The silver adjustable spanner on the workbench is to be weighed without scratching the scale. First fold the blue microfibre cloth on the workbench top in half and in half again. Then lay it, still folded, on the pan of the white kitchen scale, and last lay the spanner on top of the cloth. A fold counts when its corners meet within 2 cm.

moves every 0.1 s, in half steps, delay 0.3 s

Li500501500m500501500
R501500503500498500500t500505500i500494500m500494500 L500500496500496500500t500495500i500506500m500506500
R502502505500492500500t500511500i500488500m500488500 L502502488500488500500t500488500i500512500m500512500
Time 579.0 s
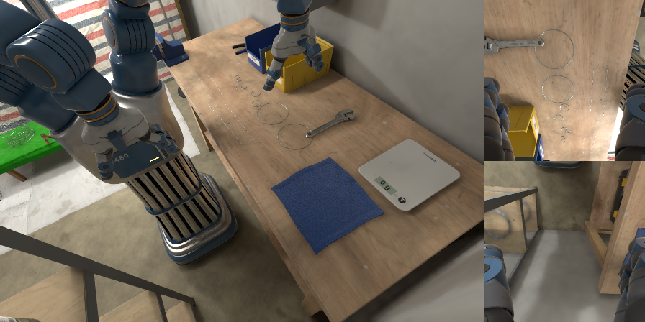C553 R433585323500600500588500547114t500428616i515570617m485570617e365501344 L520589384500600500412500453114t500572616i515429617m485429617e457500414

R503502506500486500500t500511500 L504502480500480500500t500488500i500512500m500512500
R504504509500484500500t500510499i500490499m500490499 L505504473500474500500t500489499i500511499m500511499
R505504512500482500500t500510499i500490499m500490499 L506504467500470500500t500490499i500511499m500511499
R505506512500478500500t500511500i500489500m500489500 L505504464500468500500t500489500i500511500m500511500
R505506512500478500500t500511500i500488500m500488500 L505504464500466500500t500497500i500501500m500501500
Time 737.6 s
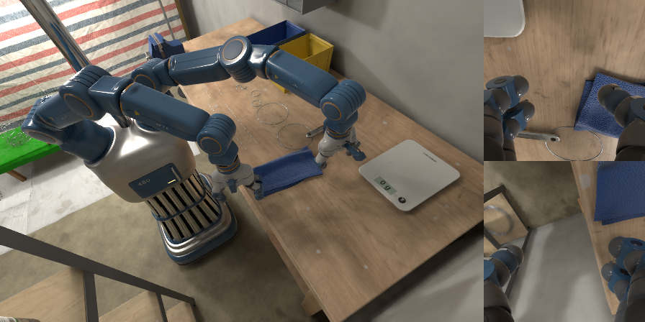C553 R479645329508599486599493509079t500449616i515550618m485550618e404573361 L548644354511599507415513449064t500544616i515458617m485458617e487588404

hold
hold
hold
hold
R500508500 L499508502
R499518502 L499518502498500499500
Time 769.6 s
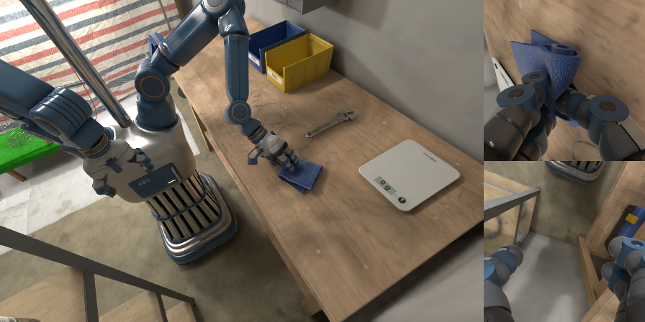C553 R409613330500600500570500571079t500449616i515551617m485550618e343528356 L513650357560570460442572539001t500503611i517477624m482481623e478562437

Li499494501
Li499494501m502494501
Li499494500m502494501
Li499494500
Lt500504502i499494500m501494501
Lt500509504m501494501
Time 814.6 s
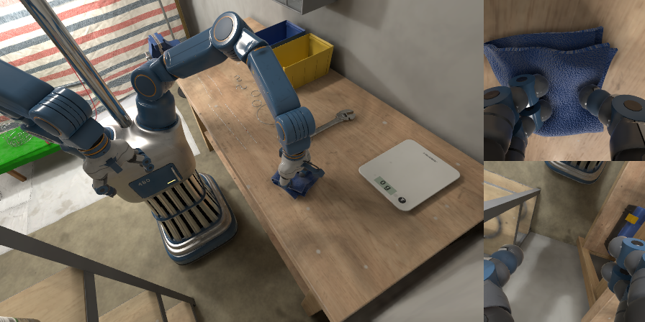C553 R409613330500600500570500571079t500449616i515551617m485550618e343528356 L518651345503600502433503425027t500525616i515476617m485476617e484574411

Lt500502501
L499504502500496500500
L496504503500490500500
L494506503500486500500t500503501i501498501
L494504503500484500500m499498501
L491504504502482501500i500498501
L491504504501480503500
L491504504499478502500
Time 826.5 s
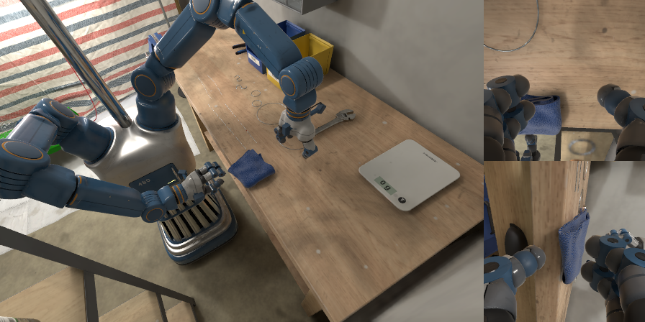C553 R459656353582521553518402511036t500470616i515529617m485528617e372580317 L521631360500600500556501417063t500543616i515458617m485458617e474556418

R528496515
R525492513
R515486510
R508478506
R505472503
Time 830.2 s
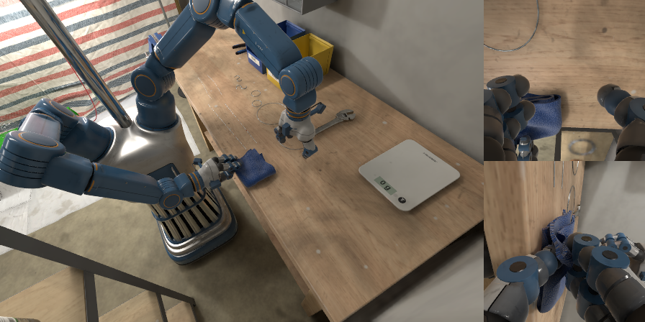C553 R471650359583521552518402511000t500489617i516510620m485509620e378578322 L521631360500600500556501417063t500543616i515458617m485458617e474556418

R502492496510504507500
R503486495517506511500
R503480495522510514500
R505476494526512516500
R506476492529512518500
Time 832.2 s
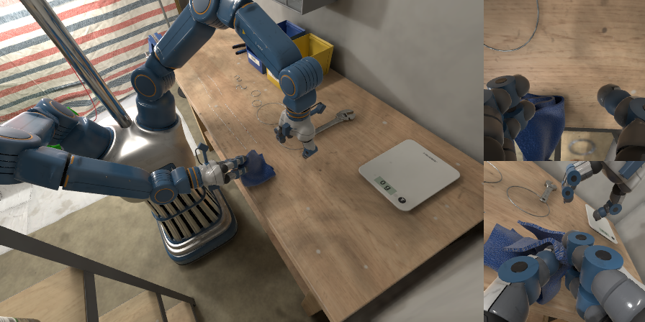C553 R479634346590522538543453423000t500489617i518507619m486509620e371572320 L521631360500600500556501417063t500543616i515458617m485458617e474556418

R511498479530512511500
R511498479530514511500
R512498481533514511500
R512500481533512511500
R513502480533512511500
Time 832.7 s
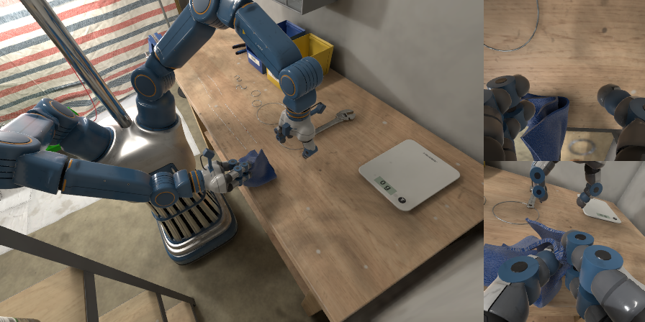C553 R482633341592522533536483408000t500489617i519506619m486509620e371574319 L521631360500600500556501417063t500543616i515458617m485458617e474556418

R513504480531510510500
R510504481528508510500
R508504484523506508500
R506502489518504505500t500518489i496489494m498485492
R503502495512504504500
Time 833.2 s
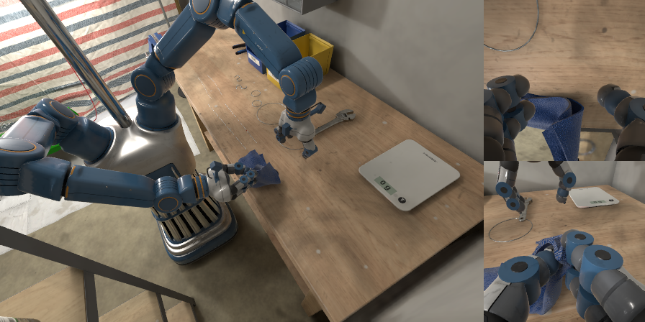C553 R486634335593522530527514405000t500489617i519506619m487510620e371578317 L521631360500600500556501417063t500543616i515458617m485458617e474556418

R501500498
Rt500518488
hold
hold
hold
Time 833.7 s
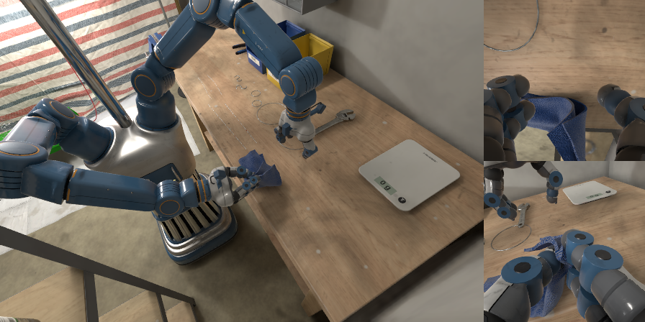C553 R487634334593522529524524406000t500491617i519507619m487511621e372579317 L521631360500600500556501417063t500543616i515458617m485458617e474556418

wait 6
Lt500499500i500501500m500501500
L496502503495500506500t500494500i500506500m500506500
L494506503491500513500t500488500i500512500m500512500
L493512505487500520500t500488500i500512500m500512500
L491516504483500523500t500488500i500512500m500512500
L491518504482500526500t500488500i500512500m500512500e527538530
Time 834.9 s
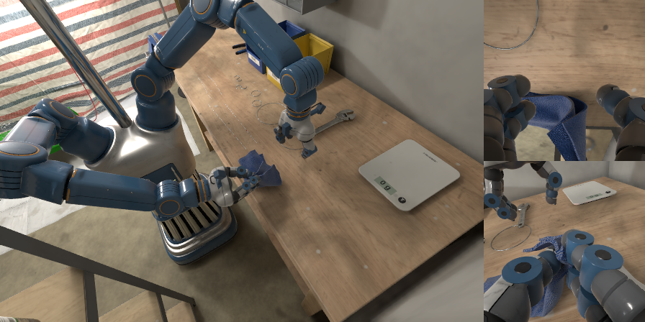C553 R486634334593522529524524406000t500491617i519507619m487511621e372579317 L520632360495600497556500417055t500539616i515462618m485462618e475556419

L490516506481498528500t500487500i500513500m500512500e531548536
L489518508480498530500t500494500i500506500m500506500e531552536
L490518506478500529500t500495498i500505498m500505498e528556533
L490516506478500529500t500497499i500503499m500503499e526560532
L488518505480500530500e524566531
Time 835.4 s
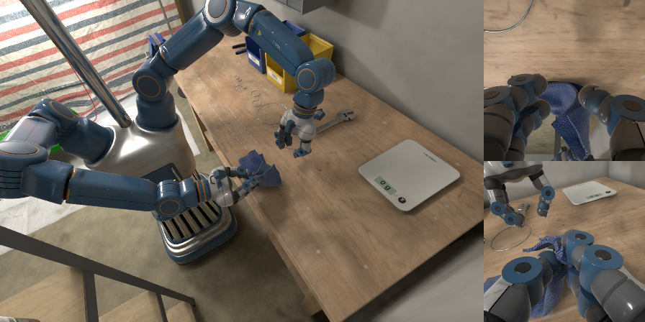C553 R487634334593522529524524406000t500491617i519507619m487511621e372579317 L517637362471594480556500417023t500523616i515478618m485477618e482567427

L490518506481500528500t500493497i500506498m500505498e524568528
L490518506481498528500t500490495i500509496m500509496e521570525
L486518504480498530500t500500501i500501501m500501501e516574525
L485520503481500528500t500502501i500499501m500499501e512574520
L480518499482498525500t500499500i500501500m500501500e509564518
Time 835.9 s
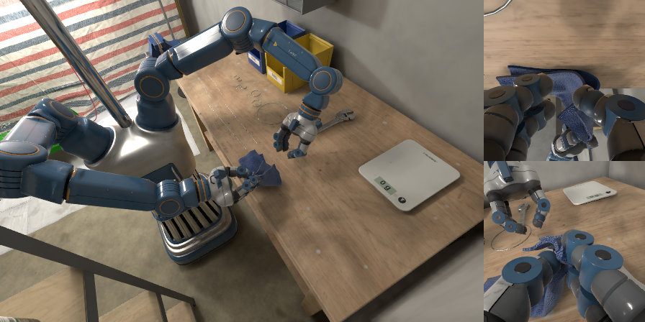C553 R487634334593522529524524406000t500491617i519507619m487511621e372579317 L515641363448577463557500418011t500516614i515483616m485482616e488584435

L475518491487498520500t500502501i500499500m500499500e504560518
L472514485492496511500t500497499i500503499m500503499e501544519
L471510482495496504500t500494496i500506497m500506497e500532518
L471508482499496502500t500492496i500507497e497526519
L472504481500496500500t500504503i500498502m500498502e499524515
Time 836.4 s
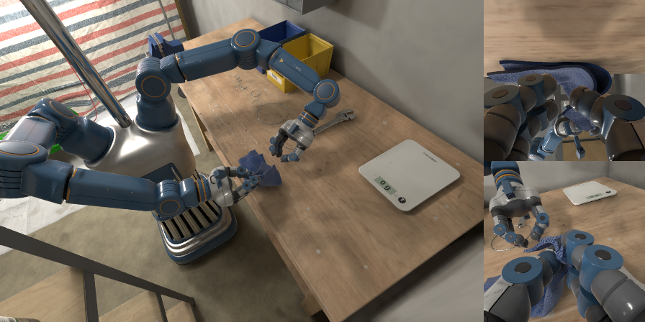C553 R487634334593522529524524406000t500491617i519507619m487511621e372579317 L509646362435559453559500419010t500516614i515484616m485483616e490601441

R500500500502500501500 L476500476500494500500t500504503i500497502m500497502e499518511
R502502496505500503500 L485494472501490498500t500507504i500495503m500496503e499514506
R503502495510500503500 L497484467501484498500e501502503
R504502493512502504500 L509476466501480498500e501490498
R506504492516504504500 L516476465504480497500
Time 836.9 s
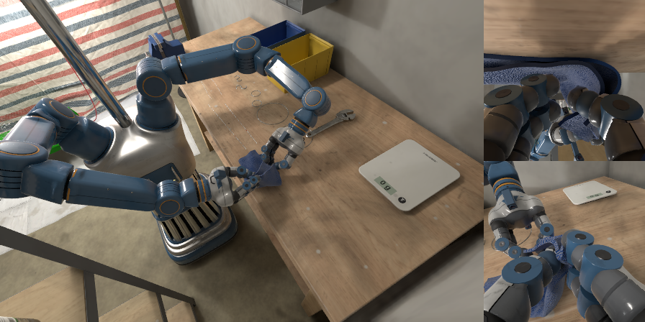C553 R487634333593522530524526406000t500491617i519507619m487511621e372579317 L503647355437559449563500422008t500516615i515485616m485485616e490607444

R507508490521504507500 L518482462505480496500
R507510486525504509500 L519488460505478496500i500499500
R510510485527504510500 L521492461504478497500
R510512485531506510500 L520500463502480496500
R509516482533506511500 L519506465502480496500
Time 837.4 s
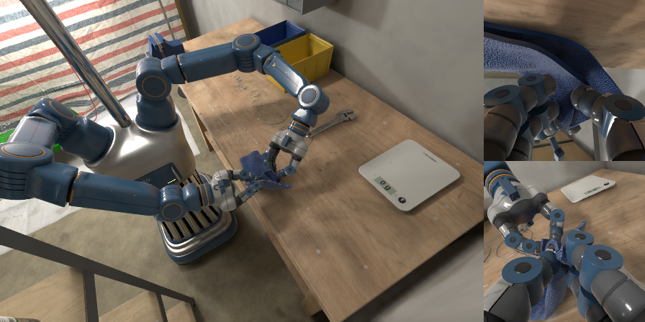C553 R489636331593522531520543412000t500491617i520506619m487511621e374581317 L507642345450562440577500436012t500518616i515484617m485484617e490602441

R508518484532506512500 L517510468504482497500
R509516487532506512500 L516512470504484497500
R509518487533506511500 L517512473504484497500
R507520486533506511500 L514512473504484497500
R508520489532506512500 L513510475504482497500
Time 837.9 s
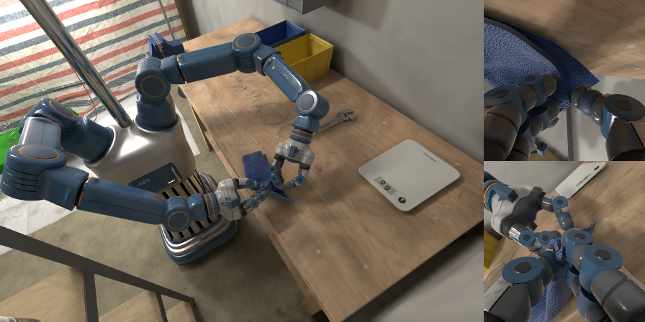C553 R491640326592522533509568428000t500491617i520506619m487511621e378585319 L512644336462565434587500450012t500518616i515483617m485484617e491601436

R507520490532506512500 L514508478504484497500
R506520492528506510500 L512508481504486497500
R505518491527506510500 L510506485504486497500
R503514495521504507500 L507504488503490499500
R501510498513502505500 L506502492503492499500
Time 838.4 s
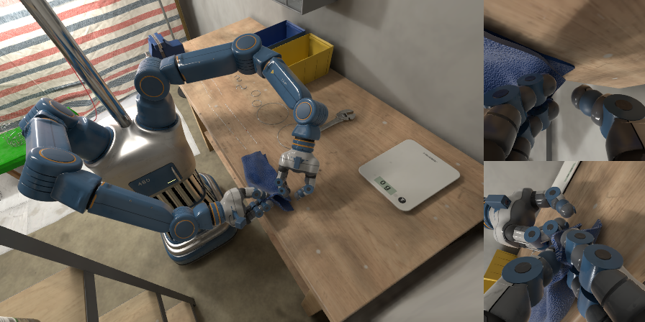C553 R493646323591522535498587451000t500491617i520506618m487511621e382591320 L516647329474568432593500464012t500518616i515483617m485484617e491599432

R501504498507502504500t500518488i495489493 L504502497
Rm498483490
hold
Ri495488493m498482490
hold
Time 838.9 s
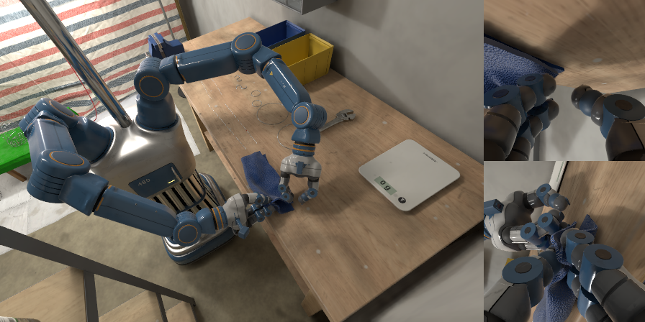C553 R494649322591522535493592462000t500492617i520506619m487512621e383593321 L517648327478570432595500470012t500518616i515483617m485484617e491598431

Rt500513491i495490495m498484492
Rt500499498i495501499m498495496
Rt500486500i495512499m498507497
Rt500486499i495517499m498510496
Rt500482500i495519499m499513496
Rt500488499i497515499
Rt500494500i499507500m500507500
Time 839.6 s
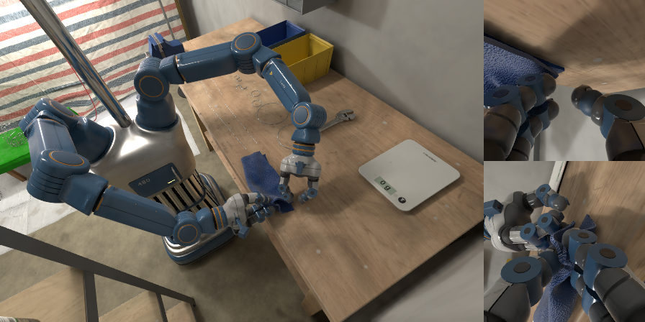C553 R494649322591522535493592462001t500487617i518510618m485513620e383593321 L517648327478570432595500470012t500518616i515483617m485484617e491598431

Rt500499499i500502500m500507501
hold
Rm499508502
Rm499508503
Rm499509503
Rm499509503
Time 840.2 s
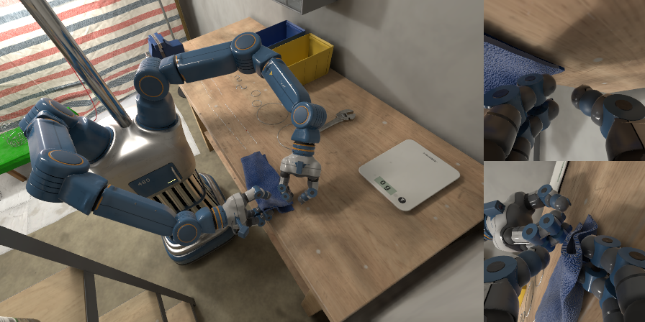C553 R494648322591522535493592462025t500475616i515524617m485521616e383592321 L517648327478570432595500470012t500518616i515483617m485484617e491598431

Rm499509503
Rm499510503
Rm499510503
Lt500501500i500499500m500498500
R490508493m499510503 L503490504t500507500i500493500m500493500
R480508483 L507476508t500512500i500488500m500487500
R467506476498500499500m498510503 L506464514501502498500t500517500i500484500m500484500
R458504473496500500500 L506458519504502497500t500519500i500482500m500480500
R454496480492500498500m500499499 L502458522508506493500t500516500i500483500m500483500
R450492487486502497500m501494498 L495462522515514488500
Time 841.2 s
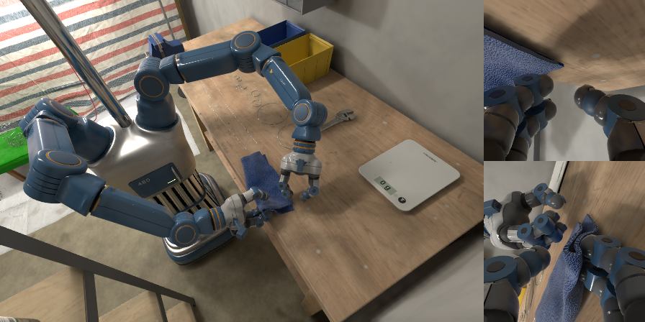C553 R491648320591522535493592462027t500475615i515524617m485526618e380592319 L518644328478570432595500469025t500525616i515477617m485477617e491595432

R451492494481502497500 L488470519520518483500
R455492499480502496500 L486478518523518483500
R456492502477502497500m500497499e461472488 L486482518524518481500
R455492504477502497500e462470491 L486482518524520481500
R453492503479504498500 L482480518523520483500
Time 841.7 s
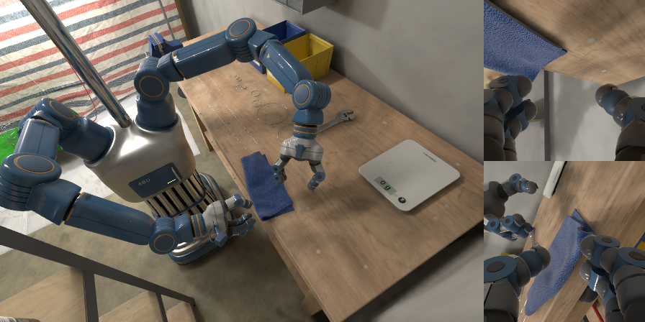C553 R479647316592524531494587451027t500475615i515524617m485526618e369585313 L517635334480580443591494459061t500543616i515459617m485459617e488584430

R453488503478504500500 L478482516521520482500
R452488504477506501500 L474486516521522482500
R451486508476508503500 L471488516523522483500
R450486510474510507500 L467490516522524484500
R447486511473512508500 L460492515521524486500
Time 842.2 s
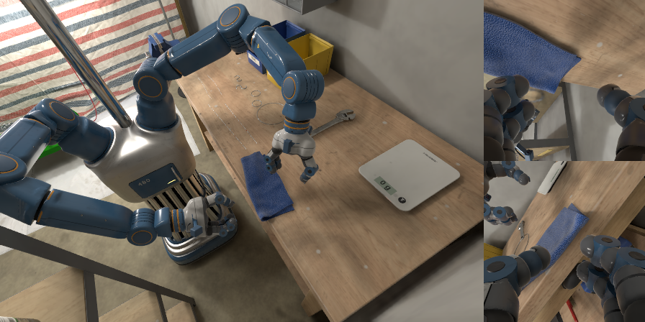C553 R466645317594528522493574434026t500475615i515524617m485524617e357577311 L512630338486593465580490441063t500543616i515458617m485458617e485573426

R448484513474514511500 L455494512520526488500
R448480513473516513500 L451498512520526488500
R448480513473516513500 L450498510519526490500
R451482512476516512500 L454500510518524491500
R461486509481512510500 L462500507514520494500
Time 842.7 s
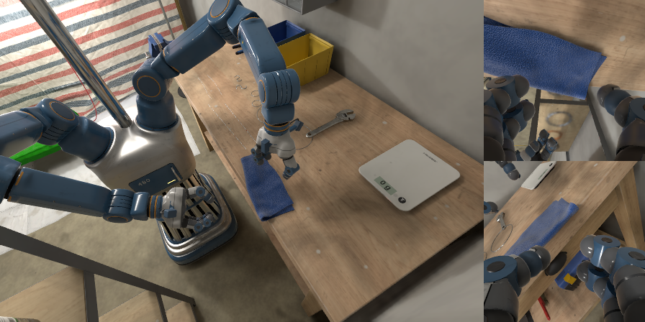C553 R452641319592538503480556419026t500475615i515524617m485524617e353558320 L502628342494599486563493423063t500543616i515458617m485458617e481565422

R472490506486508509500 L472500506509514496500
R485494503491506504500 L485498503506508497500
L495498502
L500500500500500500500
L500500500
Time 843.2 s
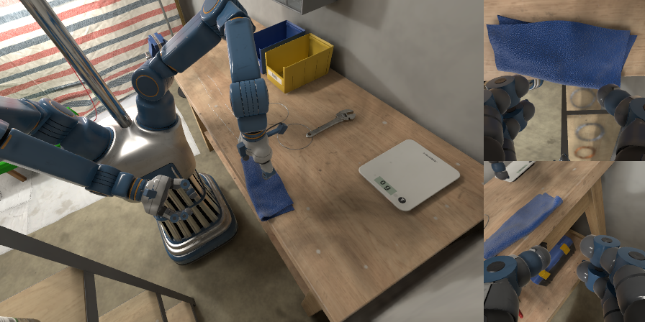C553 R441637322588546485466538414026t500475615i515524617m485524617e354546331 L491628344500600500547500412063t500543616i515458617m485458617e479562419

hold
hold
L503520504500504500500
L507540508500508500500
L511556513502510501500
L510562515502510501500
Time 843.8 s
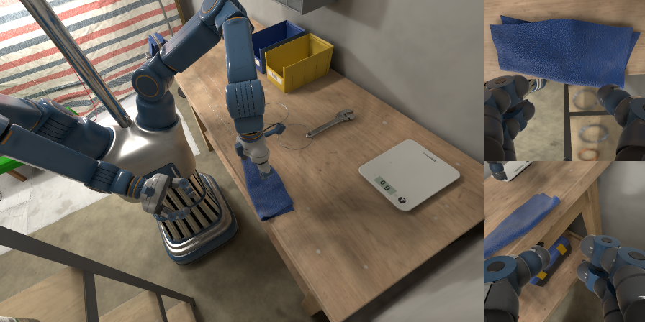C553 R441637322588545484465537414026t500475615i515524617m485524617e354546331 L491628344500600500547500412063t500543616i515458617m485458617e479563419

L510560512502508501500
L507554508499506502500
L503544504500504500500e513528500
L499534502
L499518502
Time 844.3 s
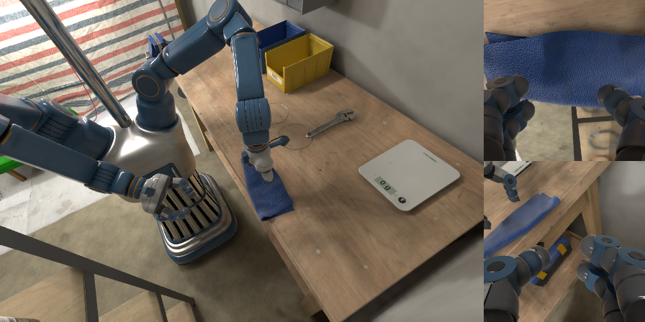C553 R441637322588545484465537414026t500475615i515524617m485524617e354546331 L494644347499600502539502408063t500543616i515458617m485458617e483570420

hold
L500500500
hold
hold
L500506500
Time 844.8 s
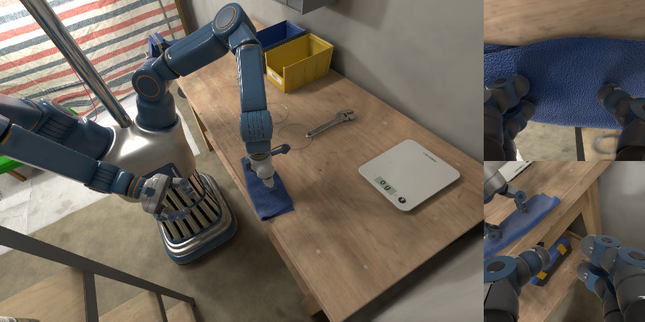C553 R441637322588545484465537414026t500475615i515524617m485524617e354546331 L494650347499600502538502408063t500543616i515458617m485458617e484573419

L499512502
L499510502m499500500
L500506500
Lm499500501
hold
hold
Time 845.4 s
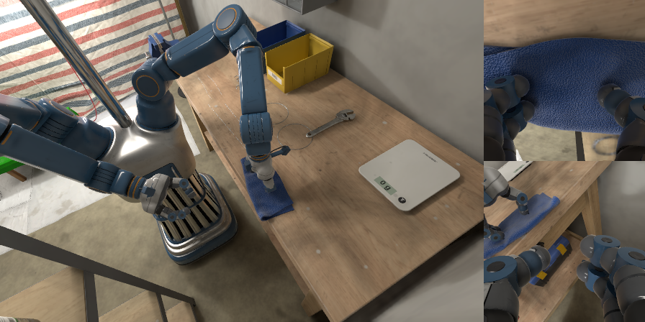C553 R441637322588545484465537414026t500475615i515524617m485524617e354546331 L494652347499600502538502408063t500543616i515458617m485458617e485574419

hold
L500504500
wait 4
L500504500500496500500t500501500m500501500
L503504499500490500500
L504504500498484499500
L505502498498482499500
L505504498498480499500
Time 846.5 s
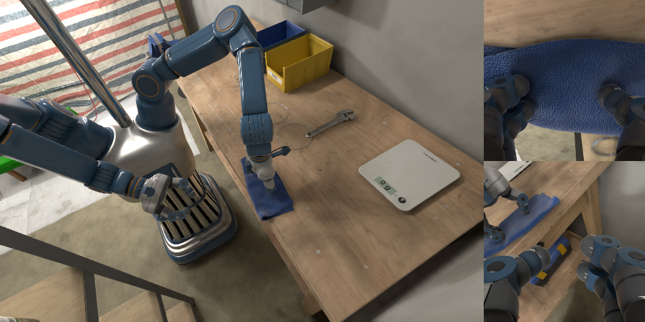C553 R441637322588545484465537414026t500475615i515524617m485524617e354546331 L494652347499600502541503409063t500543616i515458617m485458617e485574419

L506504497500476500500
L506502497500474500500m499501500
L508504497498472499500
L508504497498470499500t500501501
L508504497500470500500m498502500
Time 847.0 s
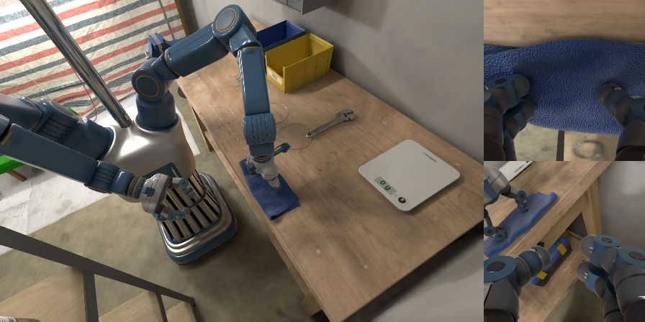C553 R441637322588545484465537414026t500475615i515524617m485524617e354546331 L496652347498600502559503419063t500544616i515458617m486457617e484573418

L509504496500468500500
R500500500 L509502496498466499500
L510502498498464499500i500500501
L510504498500464500500
L511504497501464498500
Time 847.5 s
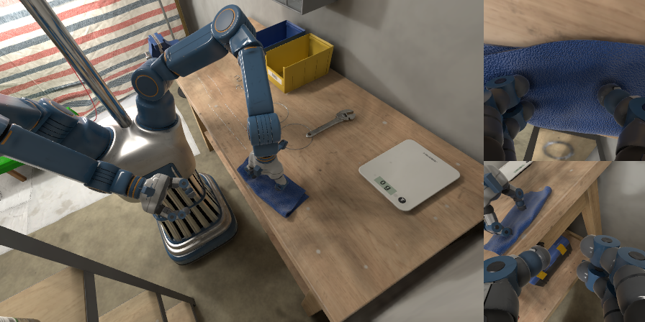C553 R441637322588545484465537414026t500475615i515524617m485524617e354546331 L498652346498600501579502439063t500544616i515458617m485458617e484572417

L511502497501464498500i499500500
L511502497500464500500t500500499m498502500
L510504498500464500500
L510504498498464499500i500499500
L508504497498464499500
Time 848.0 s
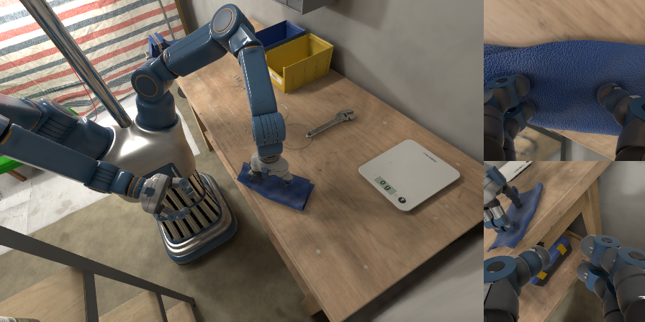C553 R441637322588545484465537414026t500475615i515524617m485524617e354546331 L501652345498600501595502468063t500544616i515459618m485458617e483572415

L508504497501466498500
L508502497501468498500
L508504497500468500500m498501501
L504504500500470500500
L500504500500472500500
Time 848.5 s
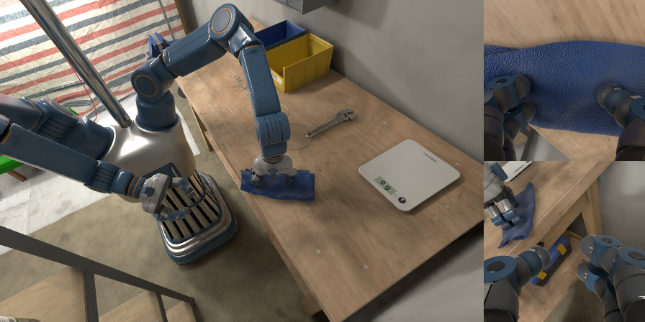C553 R441637322588545484465537414026t500475615i515524617m485524617e354546331 L503652344498600500600502499062t500543616i515458617m485458617e483571414

L500504500501472498500i501499500
L500502500501474498500
L500502500501478498500t500501501i501498500m498501500
L500504500500480500500
L500504500500482500500
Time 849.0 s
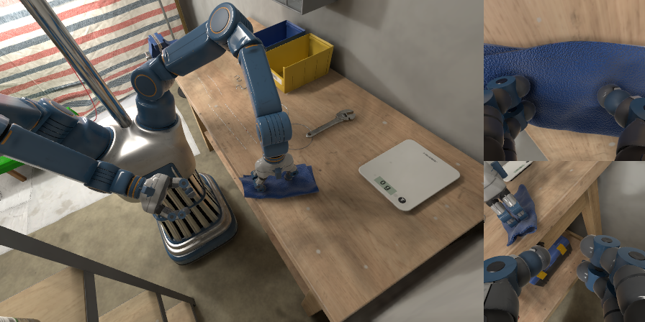C553 R441637322588545484465537414026t500475615i515524617m485524617e354546331 L503652344498600499597502525062t500543616i515458617m485458618e482569413

L502504501501486498500
Li500499500
hold
L500504500500498500500
Lm498500500
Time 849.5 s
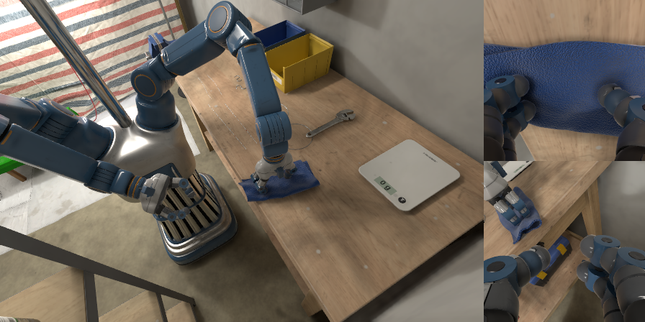C553 R441637322588545484465537414026t500475615i515524617m485524617e354546331 L503652344499600499593502537063t500544616i515458617m485458618e482568413

R500500500496498498500t500495500i500505500m500505500 L500500500t500495500i500505500m499505500
R502500501490494497500 L500492500m500505500
R501502503483492498500i500504500 L500482500i500505500
R503502504477488497500 L502472501t500499500i500501500m500501500
R504502505473484495500 L501468503500502500500t500493498i500505499m500505499
